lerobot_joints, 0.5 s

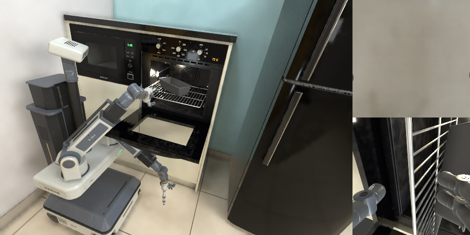R joints -36 136 84 42 -84 -34, 354 257 984, 9 89 -44, 0 44 90, 57, tips 0 -38 145, 12 36 146, -12 37 147. L joints 0 57 101 0 -43 90, 542 170 205, 23 0 -97, 0 -100 0, 126, tips 0 75 145, 12 -74 147, -12 -74 147. Torso joints 220. Camera 768 -725 1422, -22 85 -47, 95 30 11
{"right_j1.pos": -36.5, "right_j2.pos": 135.9, "right_j3.pos": 83.9, "right_j4.pos": 42.0, "right_j5.pos": -84.0, "right_j6.pos": -33.8, "right_grip.pos": 45, "right_thumb_x.pos": 0.0, "right_thumb_y.pos": -37.7, "right_thumb_z.pos": 145.4, "right_index_x.pos": 11.5, "right_index_y.pos": 36.4, "right_index_z.pos": 146.5, "right_middle_x.pos": -11.5, "right_middle_y.pos": 36.9, "right_middle_z.pos": 146.7, "left_j1.pos": -0.1, "left_j2.pos": 56.6, "left_j3.pos": 101.2, "left_j4.pos": -0.2, "left_j5.pos": -43.2, "left_j6.pos": 90.3, "left_grip.pos": 100, "left_thumb_x.pos": 0.0, "left_thumb_y.pos": 75.1, "left_thumb_z.pos": 145.4, "left_index_x.pos": 11.5, "left_index_y.pos": -74.1, "left_index_z.pos": 146.5, "left_middle_x.pos": -11.5, "left_middle_y.pos": -74.1, "left_middle_z.pos": 146.5, "t1.pos": 220.0}

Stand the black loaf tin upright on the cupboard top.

{"right_j1.pos": -31.9, "right_j2.pos": 135.9, "right_j3.pos": 158.7, "right_j4.pos": 47.1, "right_j5.pos": -85.2, "right_j6.pos": -35.9, "right_grip.pos": 46, "right_thumb_x.pos": 0.0, "right_thumb_y.pos": -38.0, "right_thumb_z.pos": 145.5, "right_index_x.pos": 11.5, "right_index_y.pos": 36.7, "right_index_z.pos": 146.5, "right_middle_x.pos": -11.5, "right_middle_y.pos": 36.4, "right_middle_z.pos": 146.6, "left_j1.pos": -0.1, "left_j2.pos": 56.6, "left_j3.pos": 101.2, "left_j4.pos": -0.2, "left_j5.pos": -43.2, "left_j6.pos": 90.3, "left_grip.pos": 100, "left_thumb_x.pos": 0.0, "left_thumb_y.pos": 75.2, "left_thumb_z.pos": 145.4, "left_index_x.pos": 11.5, "left_index_y.pos": -74.1, "left_index_z.pos": 146.5, "left_middle_x.pos": -11.5, "left_middle_y.pos": -74.1, "left_middle_z.pos": 146.5, "t1.pos": 220.0}
